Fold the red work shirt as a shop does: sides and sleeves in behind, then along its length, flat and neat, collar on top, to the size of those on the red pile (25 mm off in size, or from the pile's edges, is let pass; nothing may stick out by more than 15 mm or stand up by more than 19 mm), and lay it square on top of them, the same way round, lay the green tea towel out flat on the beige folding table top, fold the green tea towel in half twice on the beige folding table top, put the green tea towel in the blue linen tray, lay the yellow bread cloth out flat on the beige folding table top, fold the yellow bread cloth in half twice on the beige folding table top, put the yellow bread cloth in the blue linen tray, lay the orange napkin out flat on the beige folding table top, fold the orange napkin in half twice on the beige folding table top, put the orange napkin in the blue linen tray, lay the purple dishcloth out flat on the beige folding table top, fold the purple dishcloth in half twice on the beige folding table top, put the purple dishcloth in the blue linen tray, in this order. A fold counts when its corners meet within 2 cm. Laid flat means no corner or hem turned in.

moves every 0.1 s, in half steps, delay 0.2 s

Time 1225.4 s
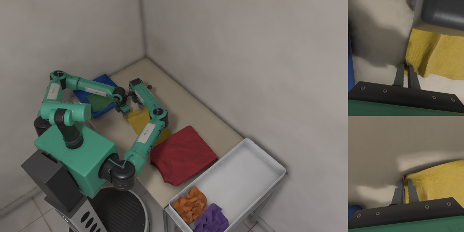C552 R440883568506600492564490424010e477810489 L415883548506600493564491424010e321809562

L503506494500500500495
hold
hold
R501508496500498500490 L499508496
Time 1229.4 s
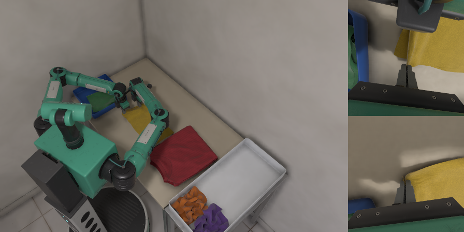C552 R437881572499600500564501423002e478810489 L414872549500600500564500423002e323803563

hold
hold
hold
L500498498
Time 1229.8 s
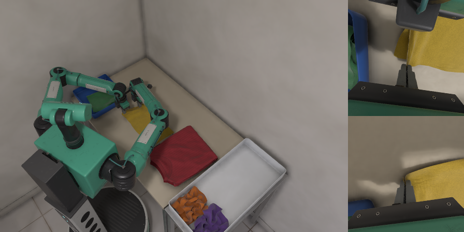C552 R437882572499600500564501423002e478811489 L414872550500600500564500423002e323803563

R504502499 L502500500
R506502503 L503502504
R509500505 L503504508
R511500507 L506506511
R511500507 L506508513
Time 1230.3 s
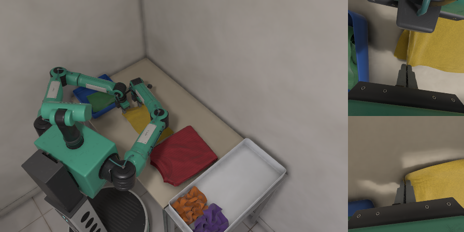C552 R438882573499600500564501423002e477811489 L414872551499600499564500423002e324803563

R511498505 L506510513
R509498505 L504512512
R508500503 L501514510
R504500501 L499516508
